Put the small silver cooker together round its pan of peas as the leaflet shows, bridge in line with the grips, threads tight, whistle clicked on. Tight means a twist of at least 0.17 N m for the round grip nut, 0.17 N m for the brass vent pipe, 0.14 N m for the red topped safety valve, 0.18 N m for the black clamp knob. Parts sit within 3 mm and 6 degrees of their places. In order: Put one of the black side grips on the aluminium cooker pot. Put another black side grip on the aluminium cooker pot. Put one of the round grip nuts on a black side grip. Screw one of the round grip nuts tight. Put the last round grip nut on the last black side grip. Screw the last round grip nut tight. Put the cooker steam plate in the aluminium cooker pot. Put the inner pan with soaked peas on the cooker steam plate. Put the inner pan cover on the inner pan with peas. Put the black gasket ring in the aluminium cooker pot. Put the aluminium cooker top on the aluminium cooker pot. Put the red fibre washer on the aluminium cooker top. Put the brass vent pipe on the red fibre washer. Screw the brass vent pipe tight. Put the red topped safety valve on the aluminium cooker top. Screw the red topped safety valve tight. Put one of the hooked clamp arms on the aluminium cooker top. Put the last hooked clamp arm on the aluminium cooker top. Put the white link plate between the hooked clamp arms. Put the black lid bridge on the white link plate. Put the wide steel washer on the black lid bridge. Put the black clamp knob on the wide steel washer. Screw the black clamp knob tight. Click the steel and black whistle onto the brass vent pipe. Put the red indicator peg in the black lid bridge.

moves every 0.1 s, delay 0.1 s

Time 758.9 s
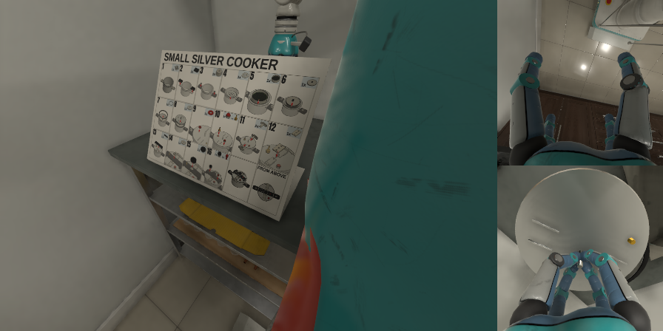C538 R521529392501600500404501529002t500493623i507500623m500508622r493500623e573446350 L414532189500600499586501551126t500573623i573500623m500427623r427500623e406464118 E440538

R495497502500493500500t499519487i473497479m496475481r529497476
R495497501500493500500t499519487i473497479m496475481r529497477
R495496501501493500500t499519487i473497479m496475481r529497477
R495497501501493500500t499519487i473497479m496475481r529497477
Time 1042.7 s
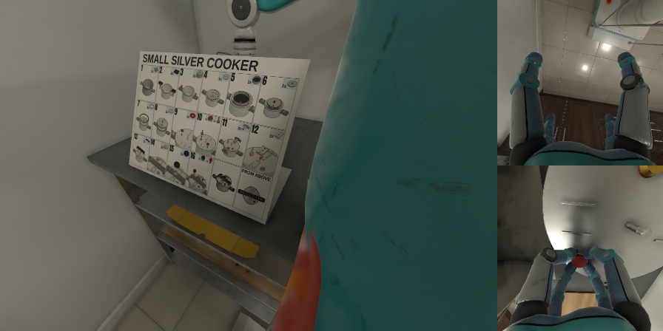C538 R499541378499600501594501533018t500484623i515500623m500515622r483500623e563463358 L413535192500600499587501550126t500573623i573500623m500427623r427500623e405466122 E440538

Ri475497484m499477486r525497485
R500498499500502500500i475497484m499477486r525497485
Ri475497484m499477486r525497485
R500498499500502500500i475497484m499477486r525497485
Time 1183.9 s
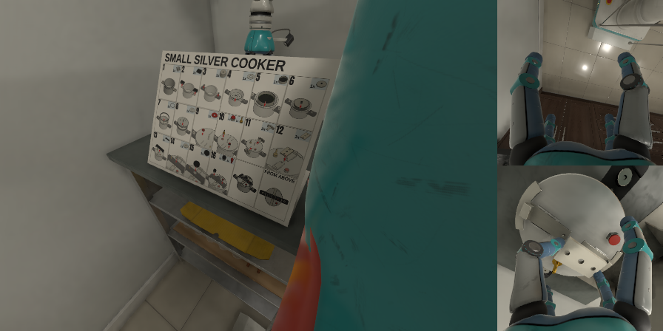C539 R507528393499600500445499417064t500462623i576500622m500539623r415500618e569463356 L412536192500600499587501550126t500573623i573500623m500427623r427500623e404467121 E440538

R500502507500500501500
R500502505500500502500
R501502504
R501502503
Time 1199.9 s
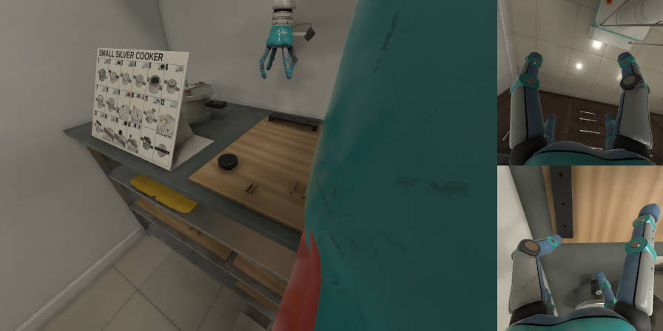C538 R529525407501600500403501477075t500456623i593500611m500544623r410500614e575460355 L417536191499600499587501550126t500573623i573500623m500427623r427500623e406467122 E440538

B482499498
hold
hold
hold
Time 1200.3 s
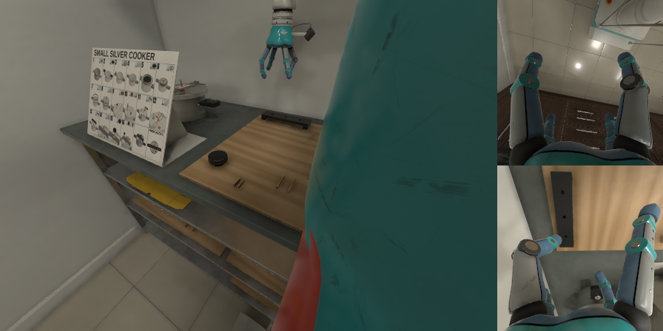C538 R524522410501600500403501476075t500456623i593500611m500544623r410500614e572457357 L414532192499600499586501550126t500573623i573500623m500427623r427500623e406463122 E440538

Rt500498500i502500498m500502500r497500497 B500500500
R502498499t500491501i497500502m500508501r502500501
Rt500481502i488500508m500519502r509500506
R499499500t500477501i483500510m500525500r514500508 L500499500
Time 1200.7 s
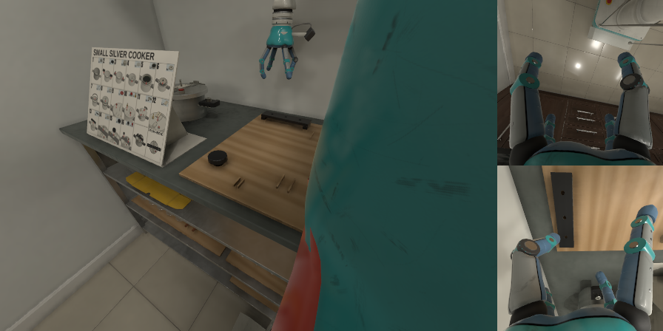C538 R525522409501600500403501476084t500451624i590500614m500548624r413500616e572457356 L415532192499600499586501550126t500573623i573500623m500427623r427500623e407463122 E440538

Rt500480499i485500508m500521499r513500506
Rt500488498i492500503m500512498r507500503
Ri498500500r502500500
R500498500i502500498r498500498
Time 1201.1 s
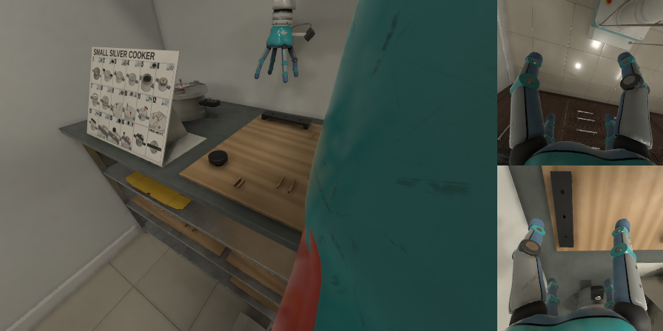C538 R520528412501600500403501476126t500428624i570500626m500572624r430500626e568463359 L410538194499600499586501550126t500573623i573500623m500427623r427500623e402469124 E440538

Ri503500497r497500497
R501499500500502500500t500509500i495500497m500492500r504500497
R502499500500506500500t500512499i491500497m500488499r509500497
R503500500500510500500
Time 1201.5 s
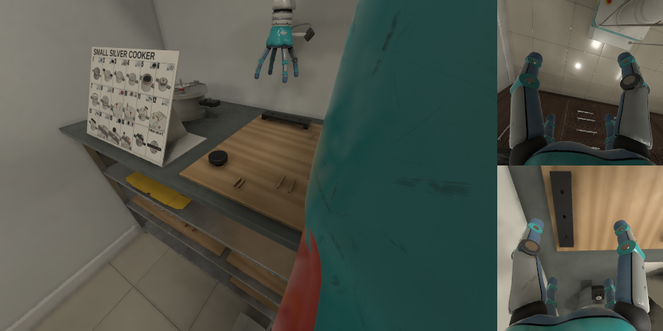C538 R520528412501600500402501478123t500432624i566500625m500568624r434500625e568463359 L410538194500600499586501550126t500573623i573500623m500427623r427500623e402469124 E440538

R503502500500514500500t500509499i492500499m500491499r508500499
R504503501500517500500t500506500i496500500m500496500r503500500
R504502501500518500500t500503501i499500500m500498500r501500500
R504502501500518500500t500499502i493500501m500492501r507500501
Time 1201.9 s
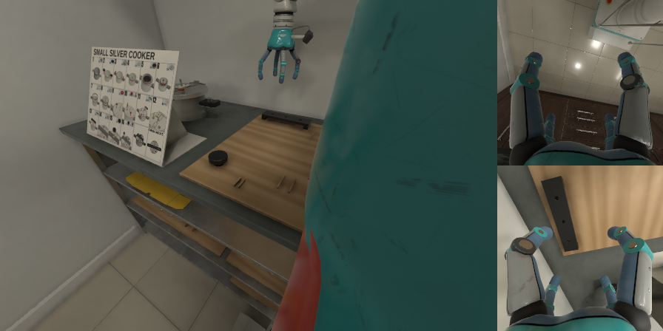C538 R521529412501600499400501500102t500443623i558500623m500558623r442500623e569463359 L410538194500600499586501550126t500573623i573500623m500427623r427500623e402469124 E440538

R503502502500518500500t500498500i498500500m500498500r502500500
R503502502500518500500m500498500
R504502501500518500500t500505500i494500500m500493500r506500500
R504503501500518500500t500501500i499500500m500499500r500500499
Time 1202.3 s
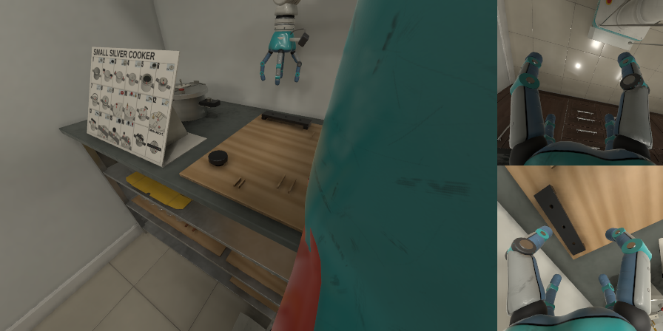C538 R522531413501600499404501527100t500441623i555500624m500554623r445500624e568464359 L410538194500600499586501550126t500573623i573500623m500427623r427500623e402469124 E440538

R504503501500518500500t500506500i494500500m500494500r506500500
R503504501500518500500t500500499i504500500m500505500r497500500
R503504502501518500500r497500500
R504503502501518500500
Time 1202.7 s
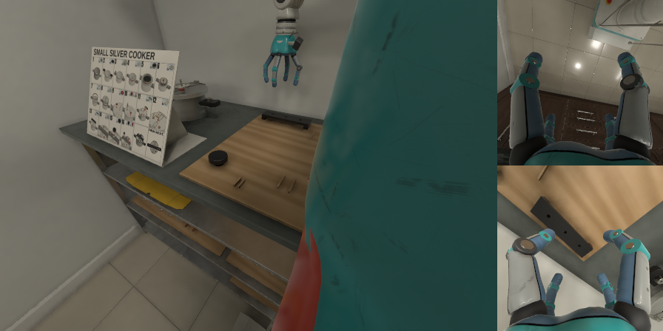C538 R524533414501600499415501552093t500445623i553500624m500552624r447500624e569464359 L410538194500600499586501550126t500573623i573500623m500427623r427500623e402469124 E440538

R504503501500518500500i502500499
R504503501500518500500
R505503501500518501500
R505502501500518501500
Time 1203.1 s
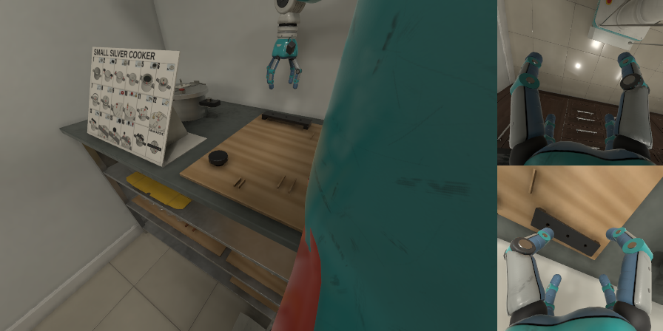C538 R525535415500600499432501573098t500444623i555500623m500556624r445500623e569465359 L410538194500600499586501550126t500573623i573500623m500427623r427500623e402469124 E440538

R504502501500518500500
R503502501500518500500
R503503501500518500500
R504503501500518500500
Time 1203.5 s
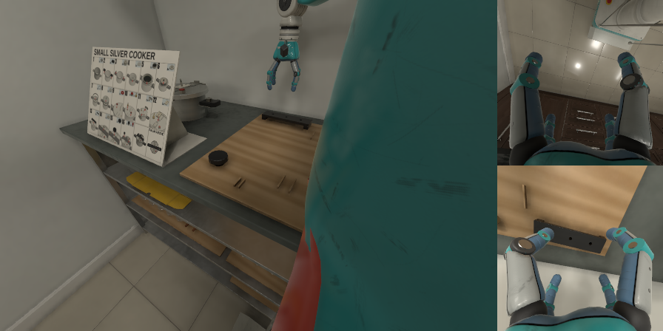C538 R527537416500600499455501589098t500444623i556500623m500556624r445500623e569465359 L410538194500600499586501550126t500573623i573500623m500427623r427500623e402469124 E440538

R504503501500517500500
R504503501500517500500
R504503501500518500500
R504503501500518500500
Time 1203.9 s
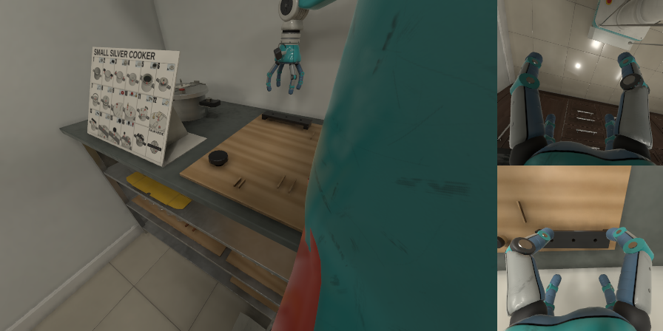C538 R529539416500600499480501598098t500444623i556500623m500556624r445500623e569466359 L410538194500600499586501550126t500573623i573500623m500427623r427500623e402469124 E440538

R503503501500518500500
R503504501500518500500
R503504501500518500500
R503503501500518500500
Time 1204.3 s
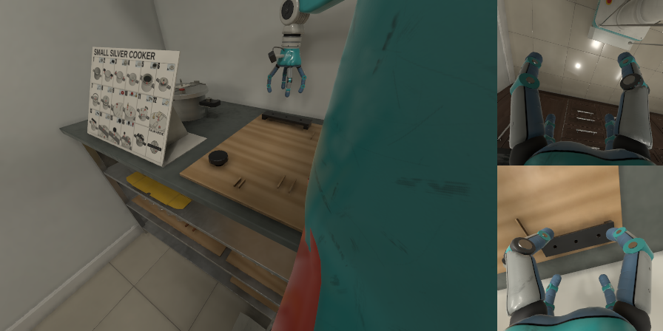C538 R530541417499600499508501600098t500444623i556500623m500556624r445500623e569467359 L410538194500600499586501550126t500573623i573500623m500427623r427500623e402469124 E440538

R503504500500518500500
R503505500500518500500
R502506500500518500500
R502506500500517500500
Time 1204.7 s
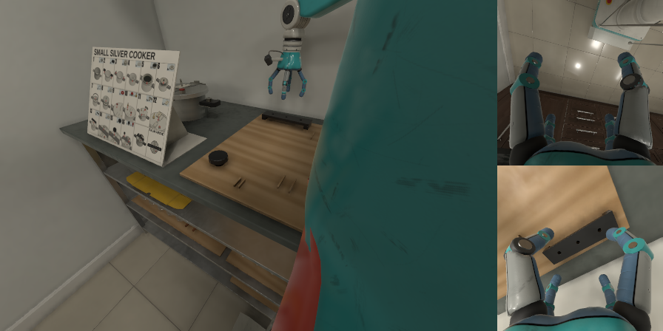C538 R531544417499600499535501594098t500444623i556500623m500556624r445500623e569468359 L410538194500600499586501550126t500573623i573500623m500427623r427500623e402469124 E440538

R503505500500517500500
R503504500501518500500e499497500
R503505499501518500500
R503504499500518500500
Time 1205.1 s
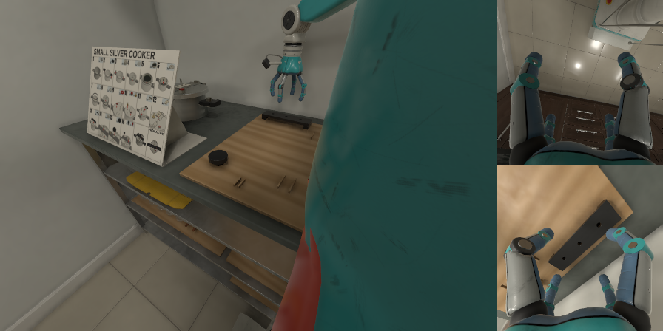C538 R532547417499600500558500581098t500444623i556500623m500556624r445500623e569469359 L410538194500600499586501550126t500573623i573500623m500427623r427500623e402469124 E440538

R503505500500518500500 L500498500
R503505501500518500500
R503505500500518500500
R503505500500518500500
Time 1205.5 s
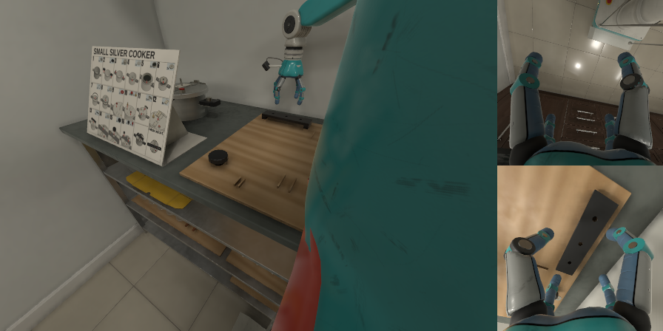C538 R533549417499600500578501562098t500444623i556500623m500556624r445500623e569469359 L410538194500600499586501550126t500573623i573500623m500427623r427500623e402469124 E440538

R503505499500518500500
R502505499500518500500
R502505500500517500500
R503504500500515500500
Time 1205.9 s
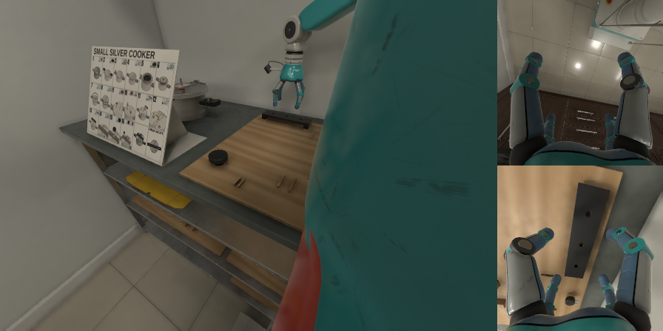C538 R534552417499600500592501538098t500444623i556500623m500556624r445500623e568471359 L410538194500600499586501550126t500573623i573500623m500427623r427500623e402469124 E440538

R503503500500512500500
R502501500500508500500
hold
hold
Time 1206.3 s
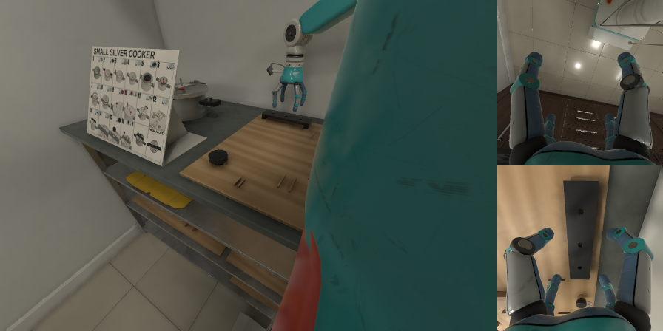C538 R535554417499600500597501523098t500444623i556500623m500556624r445500623e568472359 L410538194500600499586501550126t500573623i573500623m500427623r427500623e402469124 E440538

hold
hold
hold
R500500500
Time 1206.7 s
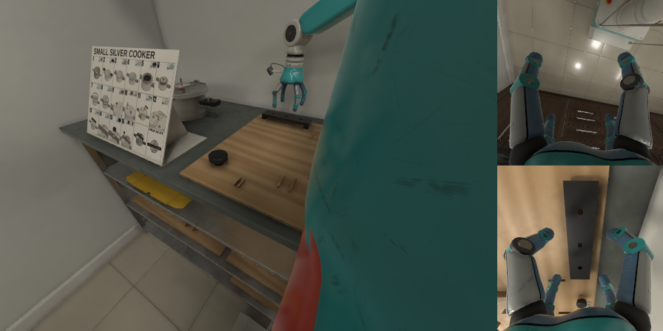C538 R535554417499600500597501524098t500444623i556500623m500556624r445500623e568472359 L410538194500600499586501550126t500573623i573500623m500427623r427500623e402469124 E440538

R500501500
R500503500
R500504500
R500505500
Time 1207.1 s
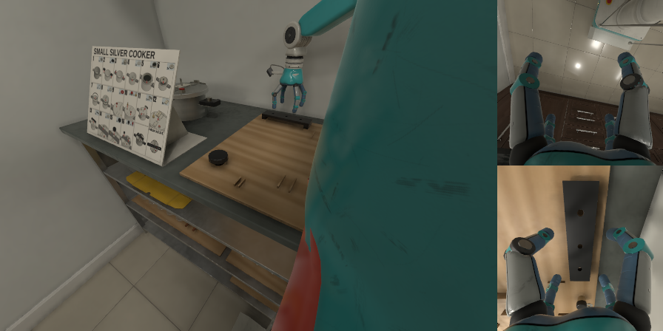C538 R535555417499600500597501524098t500444623i556500623m500556624r445500623e568473360 L410538194500600499586501550126t500573623i573500623m500427623r427500623e402469124 E440538

R500504500501500501500
R500504499
R501504499
R500504499
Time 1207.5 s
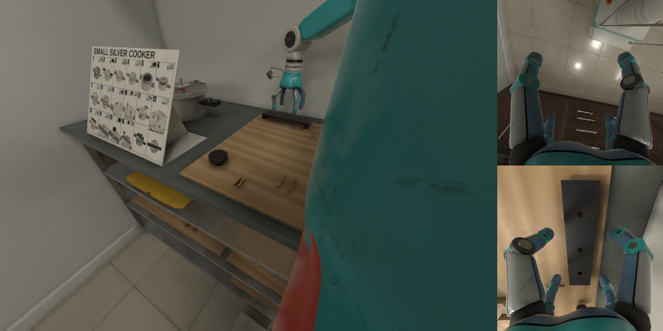C538 R535558417499600501597501524098t500444623i556500623m500556624r445500623e568474360 L410538194500600499586501550126t500573623i573500623m500427623r427500623e402469124 E440538

R500504500
R501504500
R501504500
R500504500
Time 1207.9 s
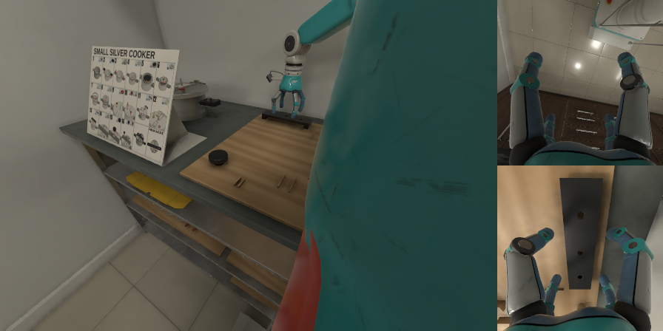C538 R535560417499600501597501524098t500444623i556500623m500556624r445500623e568476360 L410538194500600499586501550126t500573623i573500623m500427623r427500623e402469124 E440538

R500504500
R500503500
R501503501
R501504501
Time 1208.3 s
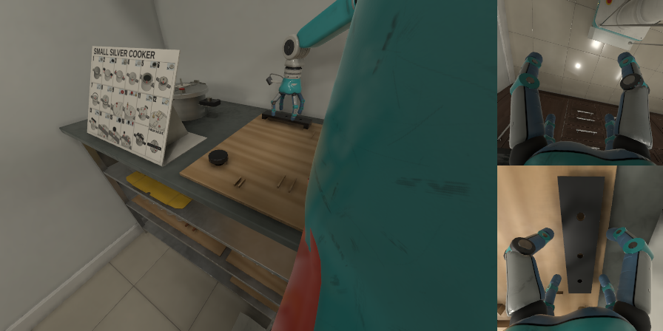C538 R535563417499600501597501524098t500444623i556500623m500556624r445500623e567478360 L410538194500600499586501550126t500573623i573500623m500427623r427500623e402469124 E440538

R501504500
R500504500
R500504500
R500503501
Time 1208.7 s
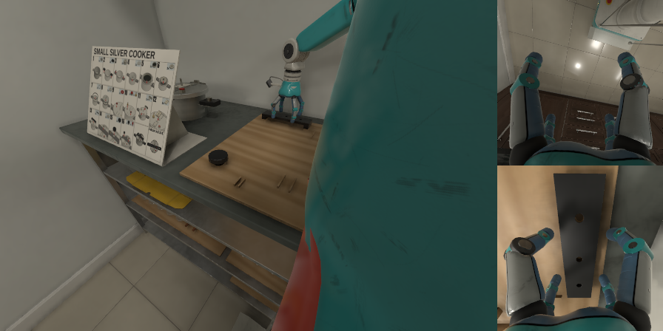C538 R535565417499600501597501524098t500444623i556500623m500556624r445500623e566480360 L410538194500600499586501550126t500573623i573500623m500427623r427500623e402469124 E440538

R501503501
hold
R500500499
hold
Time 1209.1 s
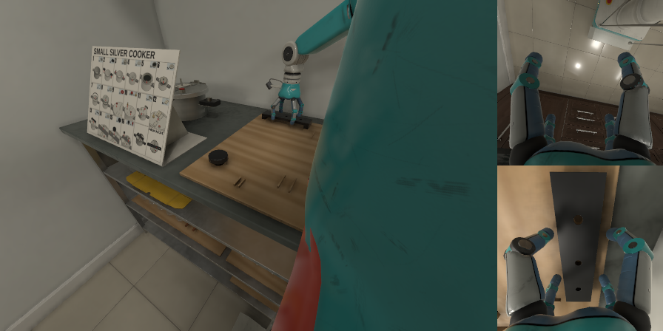C538 R535567418499600501597501524098t500444623i556500623m500556624r445500623e566481360 L410538194500600499586501550126t500573623i573500623m500427623r427500623e402469124 E440538

hold
hold
hold
R500498499t500506500i494500500m500496499r504500499
